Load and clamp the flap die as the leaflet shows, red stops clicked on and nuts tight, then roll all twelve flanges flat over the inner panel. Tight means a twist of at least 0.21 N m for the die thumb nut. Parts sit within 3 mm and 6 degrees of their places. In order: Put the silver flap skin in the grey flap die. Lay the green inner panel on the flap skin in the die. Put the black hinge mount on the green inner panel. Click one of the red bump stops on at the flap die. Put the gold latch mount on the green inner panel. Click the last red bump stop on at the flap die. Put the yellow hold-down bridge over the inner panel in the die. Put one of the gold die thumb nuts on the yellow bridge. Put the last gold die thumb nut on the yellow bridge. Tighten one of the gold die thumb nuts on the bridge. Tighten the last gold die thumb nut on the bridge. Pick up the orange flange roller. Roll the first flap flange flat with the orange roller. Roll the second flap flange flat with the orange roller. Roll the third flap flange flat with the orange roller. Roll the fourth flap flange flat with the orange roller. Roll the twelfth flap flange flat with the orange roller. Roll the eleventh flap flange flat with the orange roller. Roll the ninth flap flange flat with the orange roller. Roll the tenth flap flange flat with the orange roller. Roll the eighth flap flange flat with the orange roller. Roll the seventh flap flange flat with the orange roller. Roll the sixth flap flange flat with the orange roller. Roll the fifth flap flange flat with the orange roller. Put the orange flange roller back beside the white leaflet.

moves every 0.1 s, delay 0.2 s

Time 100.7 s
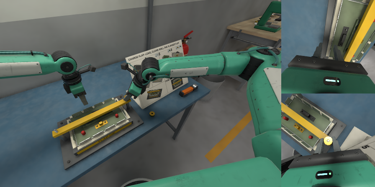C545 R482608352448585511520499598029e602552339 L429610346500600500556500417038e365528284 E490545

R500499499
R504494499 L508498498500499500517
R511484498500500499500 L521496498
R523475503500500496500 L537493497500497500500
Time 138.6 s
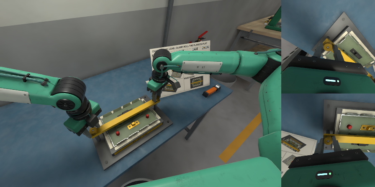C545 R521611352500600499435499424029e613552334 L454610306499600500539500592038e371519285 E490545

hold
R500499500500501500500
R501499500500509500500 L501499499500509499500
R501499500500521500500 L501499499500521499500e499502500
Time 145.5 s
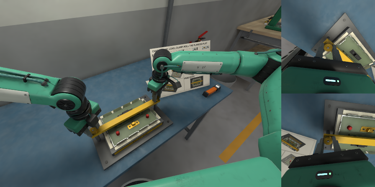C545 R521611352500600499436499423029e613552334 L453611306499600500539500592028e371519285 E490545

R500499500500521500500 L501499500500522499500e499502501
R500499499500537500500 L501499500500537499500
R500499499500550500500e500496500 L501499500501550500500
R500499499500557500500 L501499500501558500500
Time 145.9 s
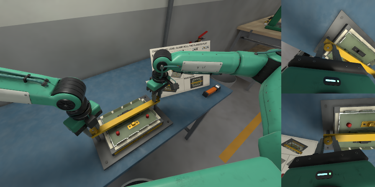C545 R521611352500600499416499445029e613552334 L453611306500600500564501577028e370520285 E490545

R500499499500559500500 L501499500500560499500e497509501
R500499499500559500500 L501500500500561499500
R500499499500560500500e497497501 L501500500500561499500
R500499499500560500500 L501500500500560499500
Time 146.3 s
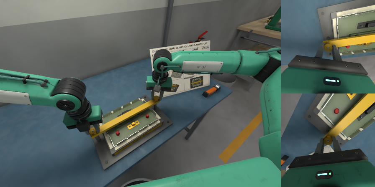C545 R521611352499600500404499527029e613550334 L453611305500600500600500503028e368524286 E490545

R500500500500559500500 L500500500500560499500e496508500
R500499500500559500500 L500500500500561499500
R500499500500560500500e497497501 L501500500500561499500
R500500500500559500500 L500500500500560500500
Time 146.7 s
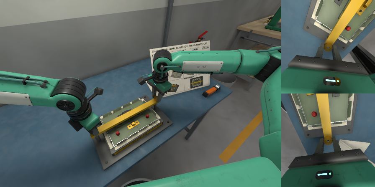C545 R521611352499600500459499591029e612550334 L453611306500600500566500425028e367527286 E490545

R500500500500559500500e498495501 L500499500500560500500e498507501
R500500500500560500500 L500499500500560500500
R500500500500560500500 L500500501500561500500e498507501
R500500500500559500500 L500500501500560500500
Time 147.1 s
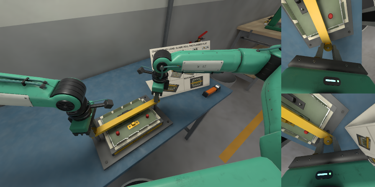C545 R521611352500600501543499590029e612548334 L452611306500600500485500401028e366530287 E490545

R500500500500559500500e498496501 L500500501500560500500e497506500
R500500500500559500500 L500500501500560500500
R500500500500559500500 L500499501500560500500e499506501
R500500500500560500500 L500499501500560500500
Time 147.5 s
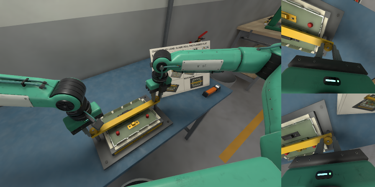C545 R522611352501600501597499525029e612546335 L453611307500600500415500448028e365533287 E490545

R500500500500560500500e499496500 L500499501500560500500e499505501
R500500500500560500500 L500499501500561500500
R501499500500558500500 L501499501500560499500e500505501
R501499500500550500500 L501499501501551499500
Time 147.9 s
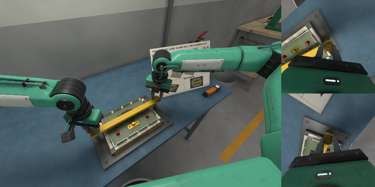C545 R522611352501600500581499442029e612545334 L453611307499600499405500532028e365535287 E490545

R500499500500539500500 L501499501501540499500
R500499500500523500500 L501499501500524499500
R500499500500510500500 L501499501500510500500
hold
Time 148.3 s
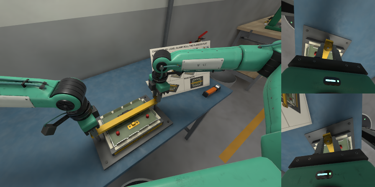C545 R522611352501600499537499407029e612544334 L453611306499600499439500579028e364537287 E490545

hold
L500499499
hold
hold
hold
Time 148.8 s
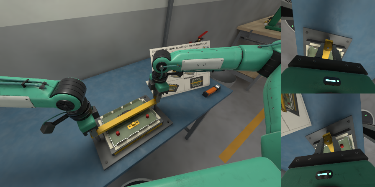C545 R522611352501600499534499406029e612544334 L453611306499600499440500580028e364537287 E490545

R501499500500499500514 L501499500500500500515
R501499500500499500509 L501499500500500500510
L500500499
R500499499
R500499499500498500500 L500499498500498500500
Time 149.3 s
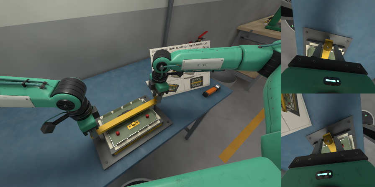C545 R522611352501600499535499406038e612544334 L453611306499600499440500580038e364537287 E490545

R500499499500488500500 L501499500501488500500
R500499498500475500500 L501499501501475500500
R500499498500459501500 L501499500500460500500e500497500
R500500499500448501500 L500499499500448500500
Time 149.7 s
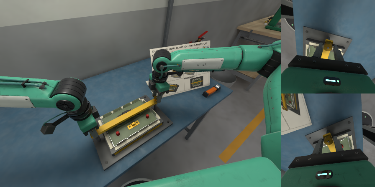C545 R522611352501600499546499411038e612545334 L453611307499600500431500572038e364537287 E490545

R500500499500442500500e499503501 L500499499500442500500e501494499
R500500499501440500500 L500500499500441500500
R500499499501440500500 L500500499500440500500
R500499499500441500500e499503501 L500499499500440500500e501494499
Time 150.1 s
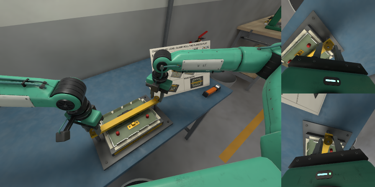C545 R522611352501600500595499468038e612546334 L453611307500600499400500505038e365535287 E490545

R500499499500441500500 L500499498500441500500
R500499499500441500500 L500499498500441500500
R500499499500441500500e499503501 L501499499500441500500e503494501
R500499499500441500500 L501499500500441500500
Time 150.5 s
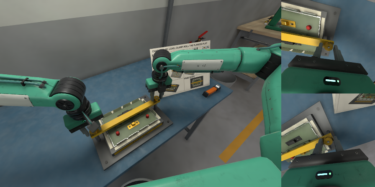C545 R521611352500600500586499552038e612548334 L453611306500600499432500426038e365533286 E490545

R500499499500441500500 L500499499500441501500e503493501
R500500499500441500500 L500500498500441500500
R500499499500440500500e500502500 L500500499500441500500e503493500
R500499499500440500500 L500500499500440500500
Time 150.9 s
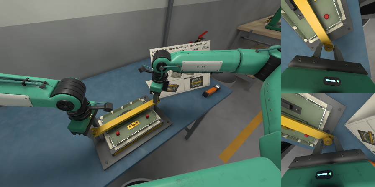C545 R521611352500600500516500599038e612549334 L453611306500600500513500401038e366530286 E490545

R500499499500441500500 L500499499500441500500
R501500499500441500500e500503500 L500499499500441500500e503493500
R500500499500441500500 L500499500500440500500
R500499499500441500500 L500499499500440500500
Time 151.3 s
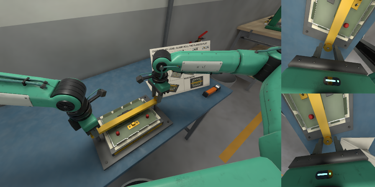C545 R521611352500600500434500575038e612550334 L453611305500600500584500446038e367527286 E490545

R500499499500441500500e499502501 L500500498500441500500e503493499
R500499499500441500500 L500499499500441500500
R500499499500441500500 L500498499500441500500
R500499499500442500500e499502501 L500499499500443500500e503492499
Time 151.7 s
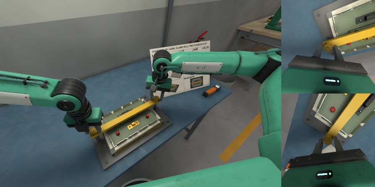C545 R521611352499600500400499498038e613551334 L453611305500600500595500530038e369523286 E490545

R500499499500453500500 L500499499500453500500
R500499498500466500462 L500499499500466500462
R500500498500481500500 L500499499500481500500
hold
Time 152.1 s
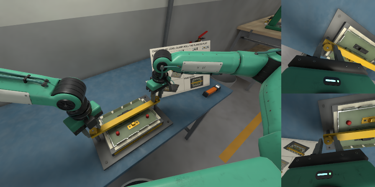C545 R521611352500600499428499430038e613552334 L454611306500600500549500587036e370521285 E490545

hold
R500500499500502500500 L501499500501503500500
R500500499500511500500 L501500500501513500500
R500499499500523500500 L501500500501526500500
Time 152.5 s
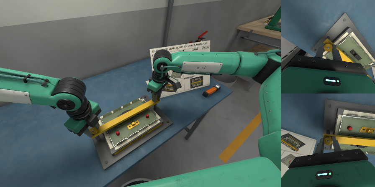C545 R521611352500600499436499423029e613552334 L453611306500600499539501592029e370520285 E490545

R500499499500537500500e498497501 L501500500501541499500e498505501
R500499500500548500500 L501500500500553499500
R500499500500553500500 L500500500500559499500
R500499500500554500500 L500500500500561499500e496510500
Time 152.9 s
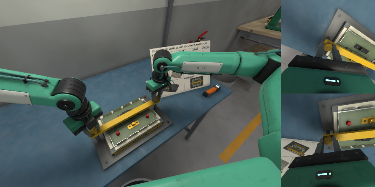C545 R521612352499600499411499455029e613552334 L453611306499600500575501566029e369523286 E490545

R501499500500554500500e499496500 L500500500501561499500
R501499500500554500500 L501500500501560499500
R501499500500554500500 L501500500500560500500
R500499500500555500500 L500500501500560500500e497508501
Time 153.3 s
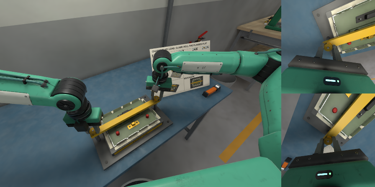C545 R521611352499600500405499532029e613550334 L453611305500600500599500484029e368526286 E490545

R500499500500554500500 L500500501500559500500
R500499500500554500500e497495501 L500500501500560500500
R500499500500554500500 L500500501500560499500
R500499500500554500500 L501500501500560499500e499507501
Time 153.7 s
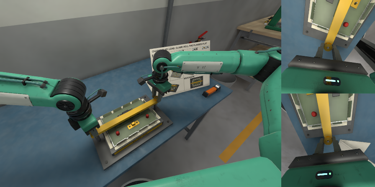C545 R521611352499600501457499590029e612549335 L452611306500600500552500414029e366529287 E490545

R500499500500554500500 L501500501500559500500
R500499500500554500500 L501500501500559500500
R500499499500554500500e499497500 L500500501500560500500e498506501
R500499499500554500500 L500500500500560500500
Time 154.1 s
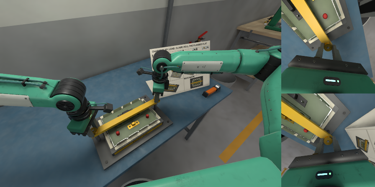C545 R521612352500600501534499594029e612549335 L453611306500600500468500405029e365532287 E490545

R500499499500554500500 L500500500500559500500
R500499500500554500500e499497500 L500500501500559500500e499506501
R500499500500554500500 L500500501500560500500
R501499500500554500500 L500500501501560500500e499505501
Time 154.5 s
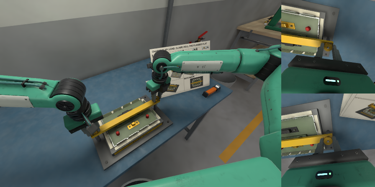C545 R522612352501600500591499541029e612548334 L453611306500600499407500464029e365535287 E490545

R500499500500554500500 L500500501501559500500
R500499500500552500500 L500500501500557500500
R500499500500543500500 L500500501500548500500e500504501
R500499500500532500500e499496500 L500500501500535499500
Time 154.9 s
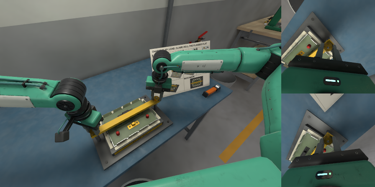C545 R522612352501600500593499464029e612547334 L453611307499600499412500548029e364537287 E490545

R501499500500517500500 L500500501500519499500
R501499500500506500500
hold
hold
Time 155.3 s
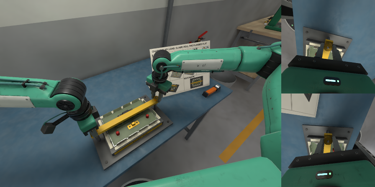C545 R522612352501600500573499432029e612546334 L453611306499600499440500580029e364537287 E490545

L500499499500500500500
hold
hold
hold
L500499500500500500514
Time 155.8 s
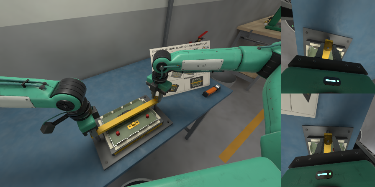C545 R522612352501600500573499431029e612546334 L453611306499600499441500580029e364537287 E490545

L500499500500500500509
hold
hold
L501500499500499500500
L501500499500492500500
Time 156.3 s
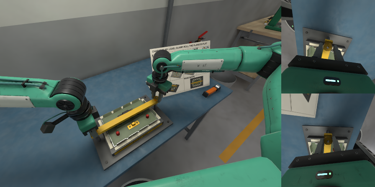C545 R522612352501600499573499431029e612546334 L453611306499600499441500580038e364537287 E490545

L501500500501483500500
L501499500501470500500
L500499499500459500500e500496499
L500499499500454500500
